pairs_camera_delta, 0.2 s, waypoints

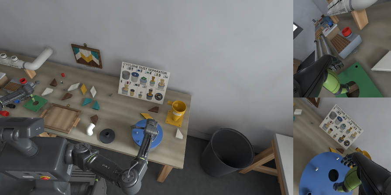R 11 217 1221, -7 58 81, 17 -79 58, 67, tips 15 6 125, 21 88 126, 4 88 125, -12 89 122, -28 91 109. L -972 13 1491, -7 60 80, 91 36 -19, 56, tips 16 -11 124, 21 -82 125, 4 -82 125, -12 -83 121, -27 -85 109. Base. Camera 1314, 7 -60 -80

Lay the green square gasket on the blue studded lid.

R: position x=+0 y=+0 z=+0 rotation rx=+0.4 ry=+0.4 rz=-0.5 thumb thumb_x=+0 thumb_y=+0 thumb_z=+0 index index_x=+0 index_y=+0 index_z=+0 middle middle_x=+0 middle_y=+0 middle_z=+0 ring ring_x=+0 ring_y=+0 ring_z=+0 little little_x=+0 little_y=+1 little_z=+0 | L: position x=-3 y=+16 z=+20 rotation rx=+0.0 ry=-0.8 rz=-0.9 grip=-1 thumb thumb_x=+0 thumb_y=+0 thumb_z=+0 index index_x=+0 index_y=+0 index_z=+0 middle middle_x=+0 middle_y=+0 middle_z=+0 ring ring_x=+0 ring_y=+0 ring_z=+0 little little_x=-1 little_y=+1 little_z=+0 | base forward=+0 left=+0 turn_left=+0.0
